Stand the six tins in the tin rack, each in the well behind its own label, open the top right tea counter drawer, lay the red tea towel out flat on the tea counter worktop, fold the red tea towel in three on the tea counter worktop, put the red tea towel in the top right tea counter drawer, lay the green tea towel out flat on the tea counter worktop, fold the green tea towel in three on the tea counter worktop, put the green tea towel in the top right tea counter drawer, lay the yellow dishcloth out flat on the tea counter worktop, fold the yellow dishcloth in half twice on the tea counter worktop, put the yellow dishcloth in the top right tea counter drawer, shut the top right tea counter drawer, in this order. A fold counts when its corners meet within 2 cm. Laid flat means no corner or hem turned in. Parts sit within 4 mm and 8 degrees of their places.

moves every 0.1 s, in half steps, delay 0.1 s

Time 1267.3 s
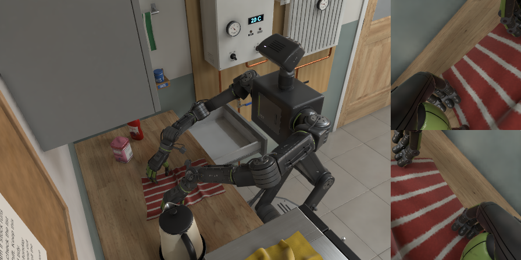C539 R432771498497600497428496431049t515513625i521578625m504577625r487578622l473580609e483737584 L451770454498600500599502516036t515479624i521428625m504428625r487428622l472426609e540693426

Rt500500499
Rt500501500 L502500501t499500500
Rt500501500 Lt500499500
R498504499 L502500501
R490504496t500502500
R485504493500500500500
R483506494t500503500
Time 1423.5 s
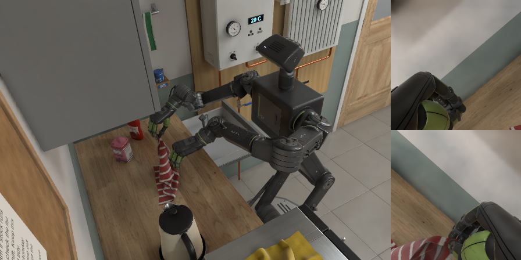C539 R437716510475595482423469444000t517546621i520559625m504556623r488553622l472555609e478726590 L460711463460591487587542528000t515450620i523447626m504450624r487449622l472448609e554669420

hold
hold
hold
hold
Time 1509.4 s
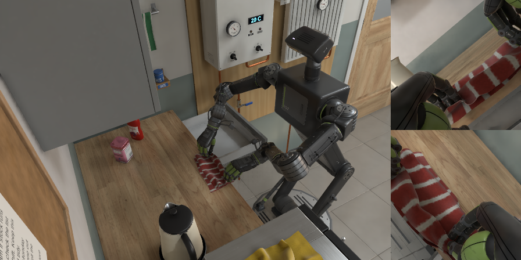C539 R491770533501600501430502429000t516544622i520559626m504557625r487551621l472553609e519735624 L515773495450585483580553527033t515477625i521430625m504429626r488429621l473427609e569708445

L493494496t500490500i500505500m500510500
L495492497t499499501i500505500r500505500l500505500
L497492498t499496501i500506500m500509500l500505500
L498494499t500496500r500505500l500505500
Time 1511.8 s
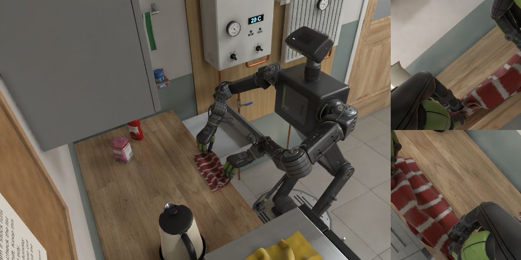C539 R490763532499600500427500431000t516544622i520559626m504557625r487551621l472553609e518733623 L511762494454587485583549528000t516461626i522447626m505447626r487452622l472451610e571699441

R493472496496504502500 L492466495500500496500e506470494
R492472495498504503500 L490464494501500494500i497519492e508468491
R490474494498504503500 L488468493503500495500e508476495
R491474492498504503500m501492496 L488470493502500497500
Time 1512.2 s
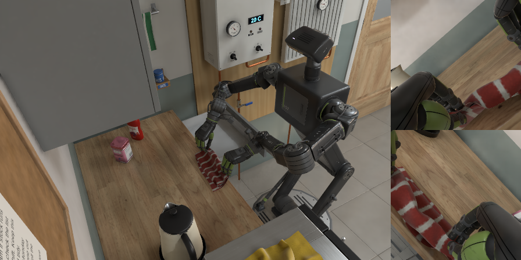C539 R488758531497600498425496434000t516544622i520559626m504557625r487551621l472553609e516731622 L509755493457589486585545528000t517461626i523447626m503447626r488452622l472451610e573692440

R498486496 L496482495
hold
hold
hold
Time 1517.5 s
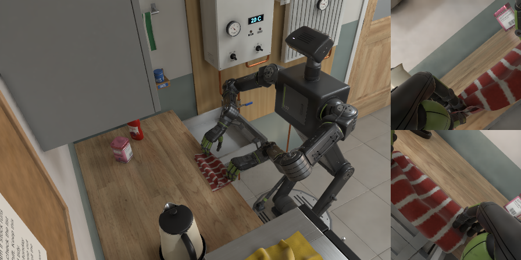C539 R497772539479596483425473440058t514511624i521583625m504584625r487583622l472585610e532738639 L514768495446583484579556523000t516460625i524448626m503447626r488453622l472451610e571705442

R505508503485500517500
R506508501487500518500
R504508500486500519500i500499500m500499500l500499500
R504508500486500519500e528514512
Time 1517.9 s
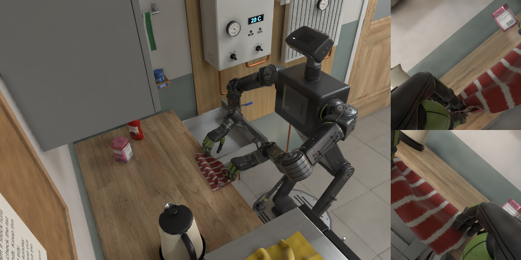C539 R497774539466590473430457444058t514511624i521583625m504584625r487584622l472586610e539741643 L514768495446583485580556522000t516460625i524448626m503447626r488453622l472451610e571705442

R505508503487500518500t501501500r500497500l500496500
R505506503487500518500m500499500r500499500l500499500
R504506500484500518500r500497500l500497500
R503506499486502519500t500505500i500497500m500499500r500495500l500496500
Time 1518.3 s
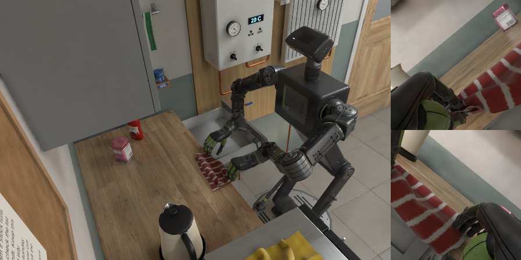C539 R497775539455581463437442449056t515512624i521582625m504583625r487582622l472583610e546745645 L514768495446583485580556522000t516460625i524448626m503447626r488453622l472451610e571705442

R504506500487502518500t500501500i500499500r501500500l500501500
R504504500r500502500
R503500499498500503500t500498500
hold
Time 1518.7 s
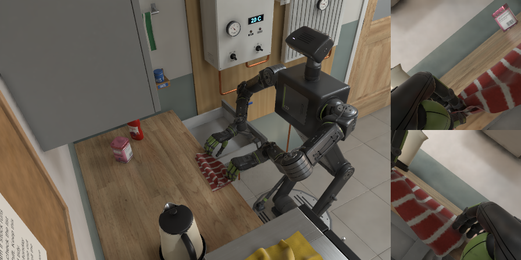C539 R497776539447574458442432454054t515513624i521581625m504582625r488581622l472584610e551749645 L514768495446583485580556522000t516460625i524448626m503447626r488453622l472451610e571705442

hold
R499500497t500501500i500499500m500499500l500499500 L501498498500502500500e498494503
R496500495m499500500r500497500l500497500 L501498498501502498500
R494500494m500499500r500499500l500499500
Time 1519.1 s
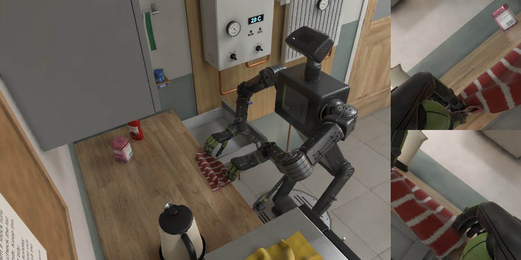C539 R497777539447574458442432454054t515513624i521581625m504581625r487582622l473583610e551749645 L514768495446583485580556522000t516460625i524448626m503447626r488453622l472451610e571704442

R494500494503500499500m500499500 L502498497501502498500
R495500497 L502498497499502497500
R497500498 L502498497500502496500
R495500497m500499500
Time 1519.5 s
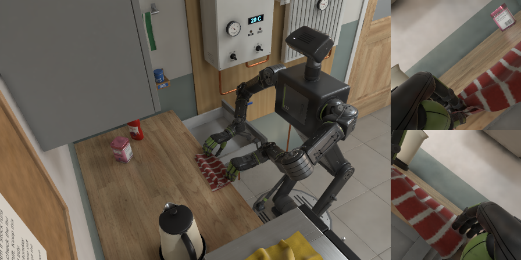C539 R495777538447574458442433453053t515513624i521580625m504581625r487581622l473583610e550749644 L514768494448584486581554521000t516460625i524448626m503447626r488453622l472451610e572703441

R493498493501500498500 L502498497
R489498491502500497500
R485498490502500497500 L501498498
R483498489502500497500
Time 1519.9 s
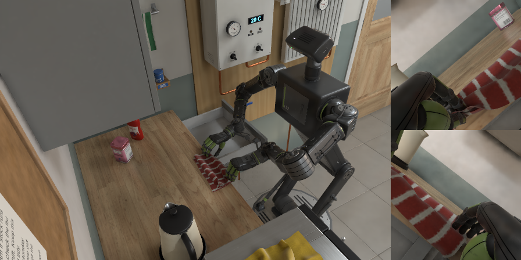C539 R493777537448575459441434453053t515513624i521580625m504581625r487581622l473583610e548749642 L514768494448585487582553521000t516460625i524448626m503447626r488453622l472451610e572703440

R484494488
R491486492502500497500
R504478498505500496500t500501500i500499500r500496500l500496500
R515480502505500496500m500499500r500499500l500499500
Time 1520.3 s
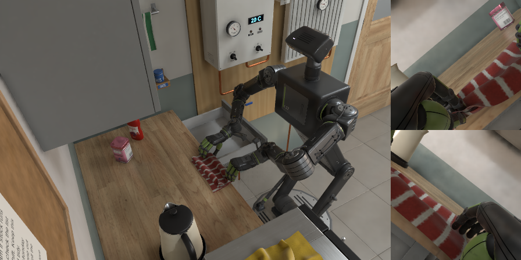C539 R490775535450577460440436452052t515513624i521580625m504580625r487580622l473582610e544748641 L514768494448585486582553521000t516460625i524448626m503447626r488453622l472451610e572703440

R523488505r500497500l500497500
R523494505t500506500i500497500m500498500r500496500l500496500
R523496505t500501500i500499500m500500501r500499500l500499500e503496507
R521504504t500508499i500496500m500498500r500497500l500497500 L503498499501500498500
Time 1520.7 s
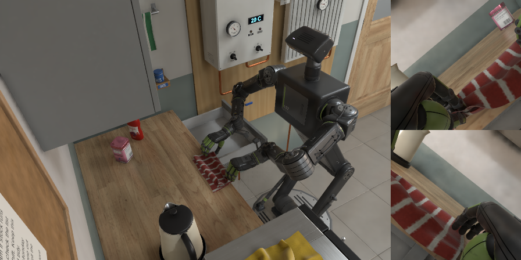C539 R494774536451579462439438451047t515517624i521578625m504579625r487576622l473578610e544747642 L514768494448584486582553521000t516460625i524448626m503447626r488453622l472451610e572703440

R515508502t500499500i500499500m500499500r500502500l500503500
R509506501
Ri500501500
Ri500501500
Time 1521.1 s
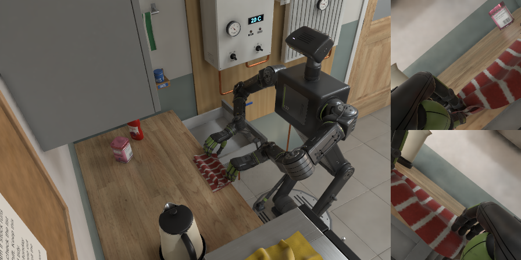C539 R496775537451579462439438451046t515517624i521577625m504578625r487578622l473580610e546747643 L514768494449585487582553521000t516460625i524448626m503447626r488453622l472451610e572703440

R503498499
R503496499501500498500
R501484498504500493500
R498472496510500487500
R497468493512500484500
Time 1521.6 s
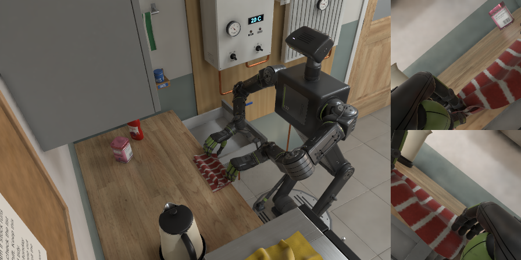C539 R496773537454581463436441450047t515516624i521578625m504578625r487578622l473581610e542745642 L514768494449585487582553521000t516460625i524448626m503447626r488453622l472451610e572703440

R495472492513500482500t500501500m500499500r500496500l500496500
R491476492512500484500i500499500r500499500l500499500
R489478491512498484500r500497500l500497500
R487480487512498484500t500505500i500497500m500499500r500496500l500496500
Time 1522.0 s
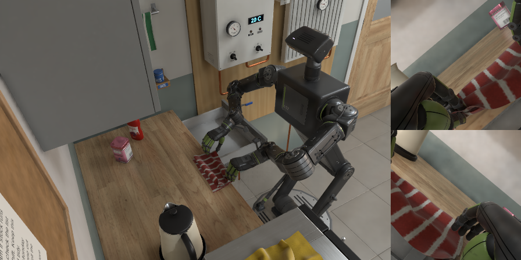C539 R494768535465589472430455445045t515517624i521577625m504577625r487576622l473579610e534741639 L514768494449585487582553521000t516460625i524448626m503447626r488453622l472451610e572703440

R482480484514500485500t500501500i500499500r500498500l500497500
R479482485514500485500t500505500i500497500m500498500r500497500l500496500
R477484483513500482500t499500500i500499500m500499500r501500500l500499500
R479486485513500482500t500499500m500499500r500503500l500503500
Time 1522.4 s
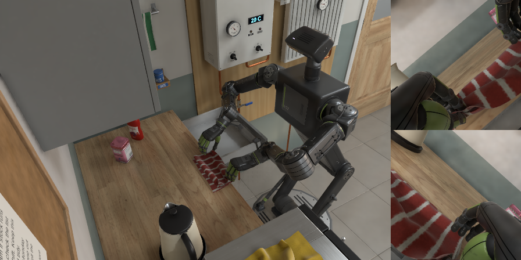C539 R490765533476595481426469441040t515521624i521574625m504576625r487572622l473574610e526738631 L514768494449585487582553521000t516460625i524448626m503447626r488453622l472451610e572703440

R481488486512500484500t500499500m500499500r500503500l500503500
R484492488512500484500
R487496490512500484500t500501500r500497500l500497500
R489504491514500485500i500499500m500499500r500499500l500499500
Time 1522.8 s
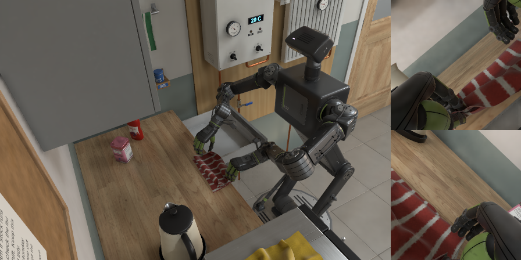C539 R486764530489599490423485439040t515520624i521574625m504574625r488575622l473577610e520736624 L514768494449585487582553521000t516460625i524448626m503447626r488453622l472451610e572703440

R491516492513500487500i500499500r500497500l500497500
R494528494510500487500m500499500r500501500l500501500
R498536499508500491500r500501500
R501524498
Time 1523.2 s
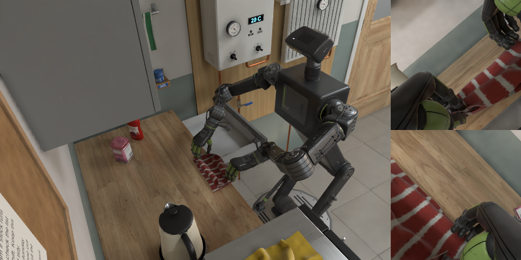C539 R485769529499600499422498438039t515520624i521573625m504573625r488573622l473575610e518736619 L514768494449585487582553521000t516460625i524448626m503447626r488453622l472451610e572703440

hold
hold
Rt500501500
hold
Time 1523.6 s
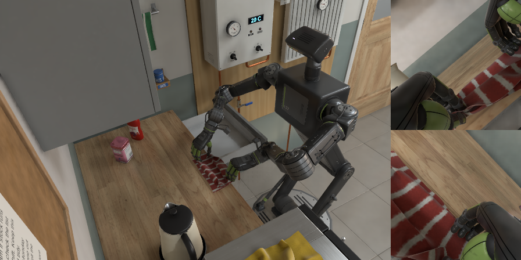C539 R485771529500600500422500438039t515520624i521573625m504573625r488574622l473576610e518736618 L514768494449585487582553521000t516460625i524448626m503447626r488453622l472451610e572703440

hold
R502494501
R503486502
R503488502e496490507
R508494503
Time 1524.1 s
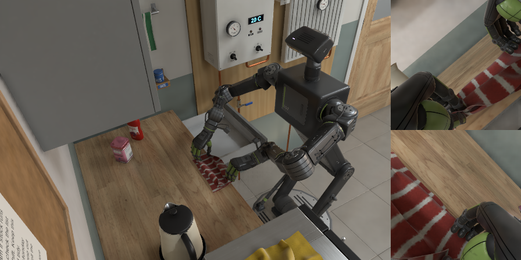C539 R485769529500600500422500438038t515521624i521573625m504573625r488574622l473576610e518735619 L514768494449585487582553521000t516460625i524448626m503447626r488453622l472451610e572703440

R511496505
R515498507
R518498509
R521498511
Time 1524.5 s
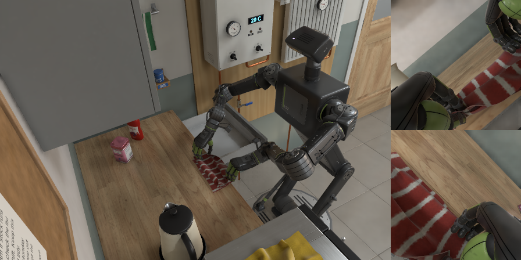C539 R487769531500600500422499438038t515521624i521573625m504573625r488574622l473576610e518735621 L514768494449585487582553521000t516460625i524448626m503447626r488453622l472451610e572703440

R524498515
R527498514
R530498516
R530500516
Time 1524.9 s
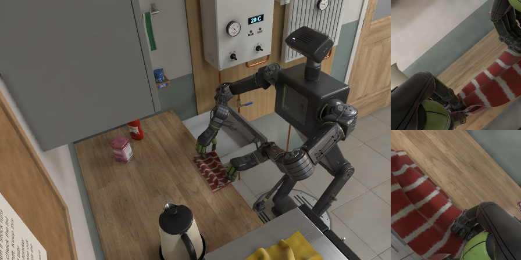C539 R492769534499600500422499438038t515521624i521573625m504573625r488574622l473576610e520735625 L514768494449585487582553521000t516460625i524448626m503447626r488453622l472451610e572703440

R521500511
hold
R503498499500500500500
hold
hold
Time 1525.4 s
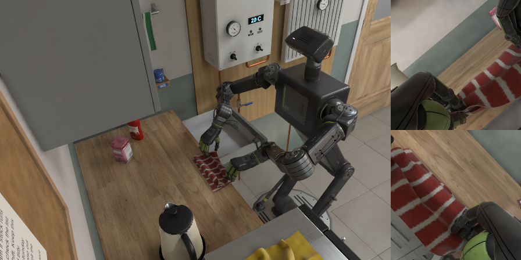C539 R495769535499600499422499438038t515521624i521573625m504573625r488574622l473576610e521735626 L514768494449585487582553521000t516460625i524448626m503447626r488453622l472451610e572703440

R504500500
hold
R504502500
R504502500
R503504502
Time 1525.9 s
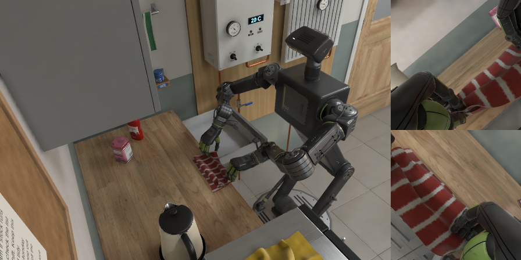C539 R495770536500600499422499438038t515521624i521573625m504573625r488574622l473576610e521736626 L514768494449585487582553521000t516460625i524448626m503447626r488453622l472451610e572703440

R503502502
hold
hold
hold
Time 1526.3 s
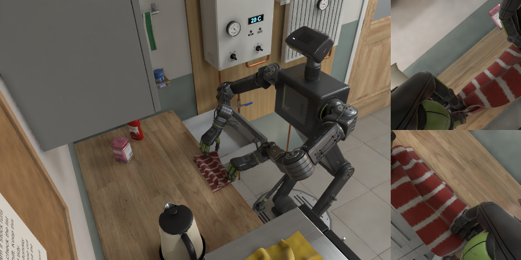C539 R496771536499600499422499438038t515521624i521573625m504573625r488574622l473576610e521736627 L514768494449585487582553521000t516460625i524448626m503447626r488453622l472451610e572703440

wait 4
R499498497
R496496495
R494496494
R495498497
R495498497
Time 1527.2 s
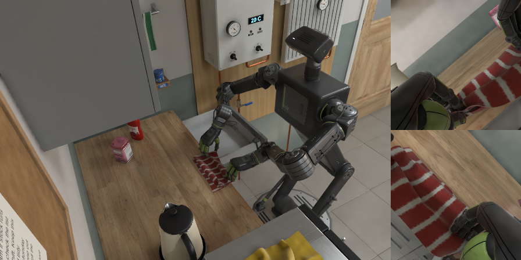C539 R494771535500600499422499438038t515521624i521573625m504573625r488574622l473576610e521736626 L514768494449585487582553521000t516460625i524448626m503447626r488453622l472451610e572703440

R495496497
R496496495
R496496495
hold
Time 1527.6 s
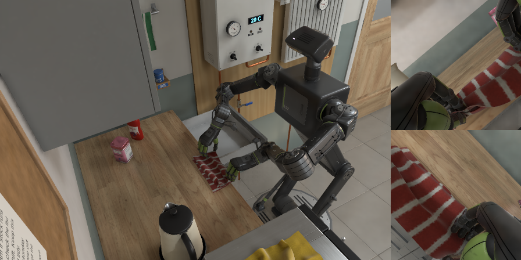C539 R493770534500600499422499438038t515521624i521573625m504573625r488574622l473576610e520736625 L514768494449585487582553521000t516460625i524448626m503447626r488453622l472451610e572703440

hold
hold
hold
R508488503
R513478506t500499500i500501500m500501500r500501500
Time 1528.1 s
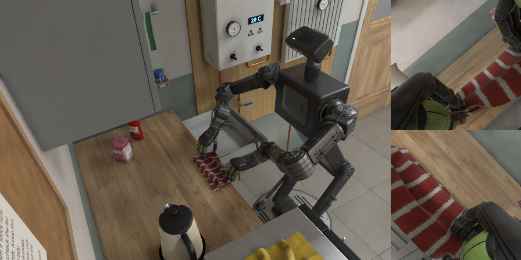C539 R493770534500600499422499438038t515521624i521573625m504573625r488574622l473576610e520735625 L514768494449585487582553521000t516460625i524448626m503447626r488453622l472451610e572703440

R510470504
R503468499
R494476494
R487488490500502500500
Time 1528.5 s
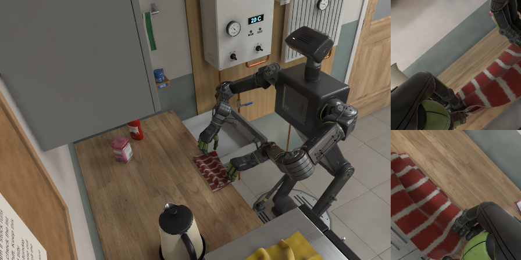C539 R493764535499600499422499438039t515520624i521574625m504574625r488575622l473576610e519734624 L514768494449585487582553521000t516460625i524448626m503447626r488453622l472451610e572703440

R477496483
R471498479500502500500
R469500478500502500500
R473500479500504500500
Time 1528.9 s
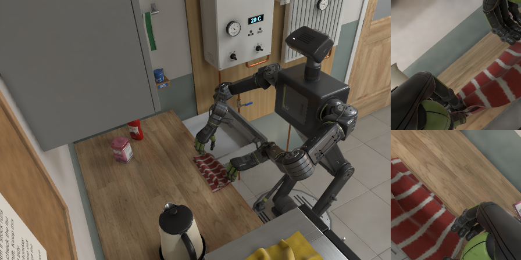C539 R488764531500600499421499439039t515520624i521574625m504574625r488575622l473576610e517734619 L514768494449585487582553521000t516460625i524448626m503447626r488453622l472451610e572703440

R482502484
R489506491
R495518497
R498528499
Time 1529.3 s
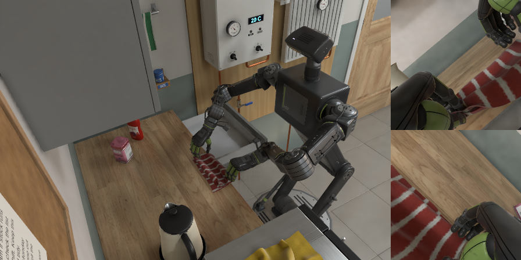C539 R484766528500600500420500440039t515520624i521574625m504574625r488575622l473576610e517735617 L514768494449585487582553521000t516460625i524448626m503447626r488453622l472451610e572703440

R501520498
hold
R503498499
hold
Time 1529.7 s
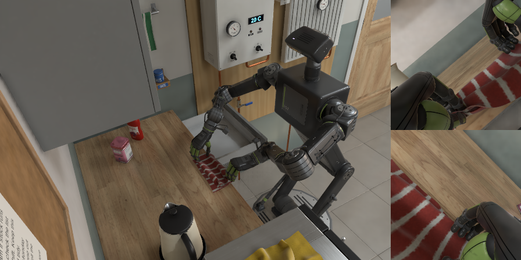C539 R483769528500600499420499440039t515520624i521574625m504574625r488575622l473576610e517736617 L514768494449585487582553521000t516460625i524448626m503447626r488453622l472451610e572703440

hold
R502500501
R503502499
R503504499
R503504499
R502504501
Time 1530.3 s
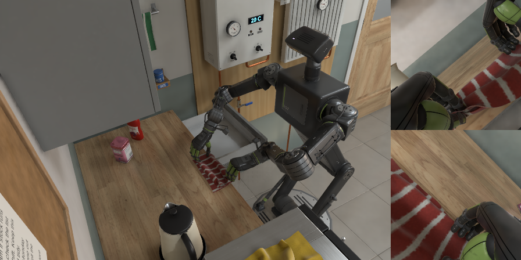C539 R483770528500600499420499440039t515520624i521574625m504574625r488575622l473576610e518737617 L514768494449585487582553521000t516460625i524448626m503447626r488453622l472451610e572703440

R503504499
R503504499
R503506499
R503498499
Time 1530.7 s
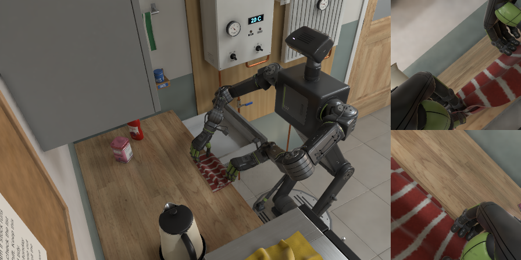C539 R483771528500600499420499440040t515520624i521574625m504574625r488575622l473576610e518737617 L514768494449585487582553521000t516460625i524448626m503447626r488453622l472451610e572703440

hold
hold
hold
hold
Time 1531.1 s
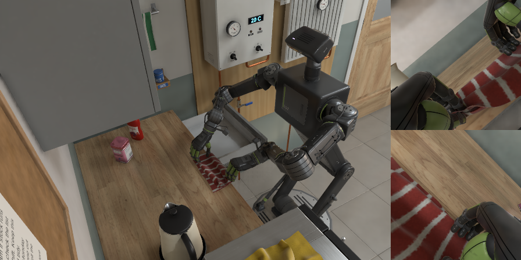C539 R483771528500600499420499440040t515520624i521574625m504574625r488575622l473576610e518737617 L514768494449585487582553521000t516460625i524448626m503447626r488453622l472451610e572703440

Rt501500500
R502498501
hold
hold
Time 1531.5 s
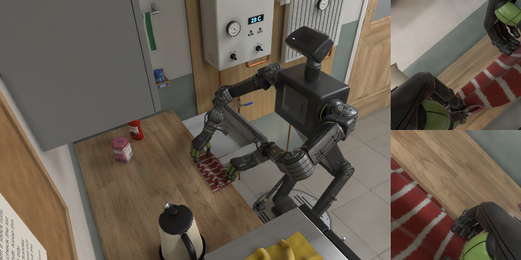C539 R483771528500600499420499440039t515520624i521574625m504574625r488575622l473576610e518737617 L514768494449585487582553521000t516460625i524448626m503447626r488453622l472451610e572703440

hold
R503500499
Rr500496500l499497500
R501500498t500510498i500495499m500497499r500494500l499495500
R499500497t501520496i500490499m500495499
Rt502528492i500486497m500492498
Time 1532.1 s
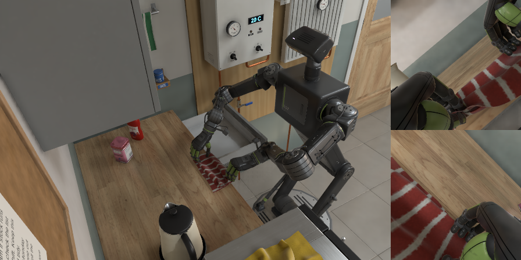C539 R483771528500600499420500440027t515529623i521569625m504571624r488569622l472571610e518737617 L514768494449585487582553521000t516460625i524448626m503447626r488453622l472451610e572703440

R499498497t502522493i500488497m500492498r500497500l500497500
R498498496i499491498m500493499r500495500l500495500
R498496496t500503500m500495500r500494500l500494500
R499496497t500502500r500495500l500495499
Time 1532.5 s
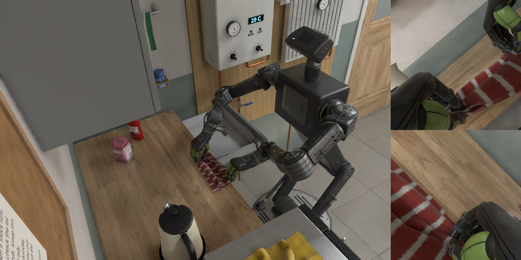C539 R482771527500600499420500440000t516546618i520560623m504562623r488564622l472566610e517737616 L514768494449585487582553521000t516460625i524448626m503447626r488453622l472451610e572703440

R499496497t500501500i500495499m500498500r500496500l500496499
R498498496t500500501i500496499m500498500r500496500l500497500
R498498496t500502500i500495499m500498500l500497500
R499498497t501507498i500492498m500497500
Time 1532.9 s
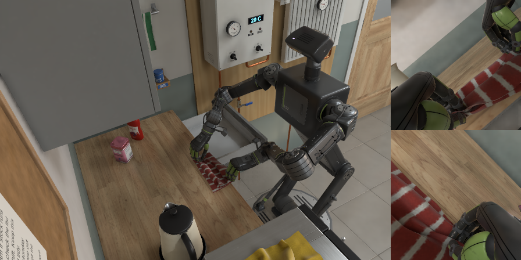C539 R481771527500600499420499440000t516545619i520560624m504560623r488559622l472562609e517737615 L514768494449585487582553521000t516460625i524448626m503447626r488453622l472451610e572703440

R499498497m500497500r500499500l500498500
Rt500504499i500493498r500498500l500498500
Rt500501500i500495499m500499500l500498500
Rt499498501i500496499r500498500l500498500
Rt499496503i500498500m500500501
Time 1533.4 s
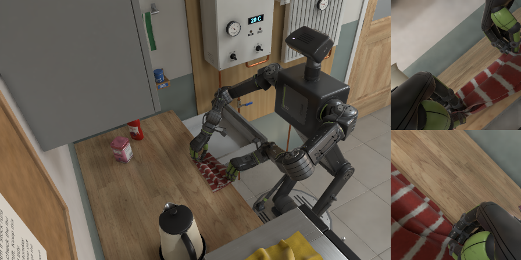C539 R481771526500600499420499440000t516544621i521559624m504558624r488557622l472558609e517737615 L514768494449585487582553521000t516460625i524448626m503447626r488453622l472451610e572703440

R502496501t499495502r500499500
R505484503499502502500t499494502i500502501m500503501r500502500l500502500
R510470506t500491502i500505501m500505501r500506500l500507500
R512464507500500504500t500484502i500512501m500511501r500512500l500511500
R514464508499500506500t500491501i500506500m500505500r500508500l500508500
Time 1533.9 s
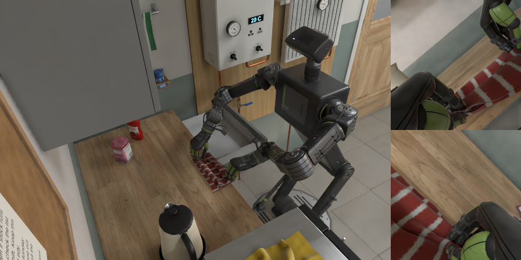C539 R482767527499600499419498441012t515535624i521561625m504562625r488560622l472563609e517736616 L514768494449585487582553521000t516460625i524448626m503447626r488453622l472451610e572703440

R517476511495500508500t500488500i500510500m500509500r500511500l500511500
R522490514490498513500t500496500i500503500m500503500r500504500l500505500
R528500520488498516500t500492500i500508500m500508500r500508500l500508500
R534502526487498518500t500496500i500504500m500504500r500504500l500504500
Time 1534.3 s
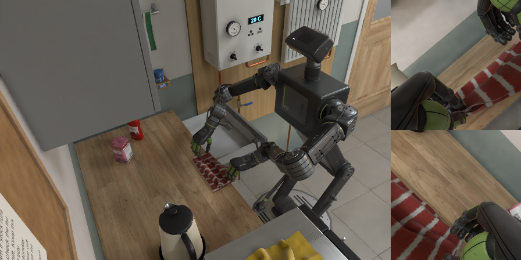C539 R485763530491599493420489440034t515523624i521571625m504571626r488571622l472574609e520736623 L514768494449585487582553521000t516460625i524448626m503447626r488453622l472451610e572703440

R536504525487498518500t500493500i500506500m500506500r500507500l500506500
R534506521486496519500l500504500
R530508516484498518500t500496500i500504500m500504500r500504500l500504500
R525510513484498518500t500497500
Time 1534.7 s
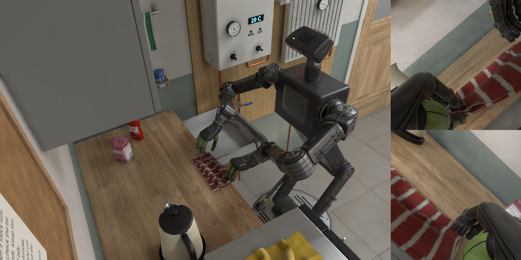C539 R492765534477596483424472441047t515516624i521578625m504578626r487579622l472581609e528738634 L514768494449585487582553521000t516460625i524448626m503447626r488453622l472451610e572703440

R521514511486500519500
R518518509485500521500i500501500m500501500r500501500l500501500
R515520507485500521500
R513524506487500518500e535516519
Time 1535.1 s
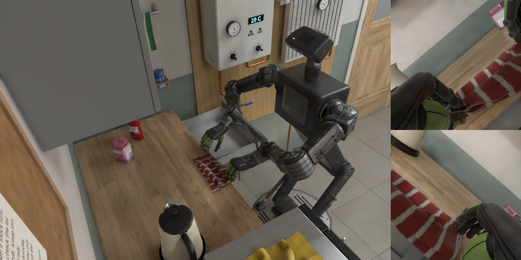C539 R495768536464589472430454445051t515514624i521580625m504580626r487580622l472582609e537742640 L514768494449585487582553521000t516460625i524448626m503447626r488453622l472451610e572703440

R509528501491500511500
R503530499
R501518498
R503504499
